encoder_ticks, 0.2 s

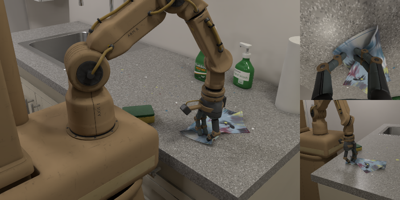R joints 24 46 104 -1 36 -112, 357 -109 15, 3 7 -100, 31 95 8, 15, tips 0 -15 121, 10 14 123, -10 14 123. Torso joints 538. Camera -255 -535 505, 60 65 -46, 73 -68 0
2315,2567,3227,2039,2463,773,15,0,-15,121,10,14,123,-10,14,123,538

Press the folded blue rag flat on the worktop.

2304,2570,3227,2030,2459,794,29,0,-25,122,10,17,123,-10,17,123,538
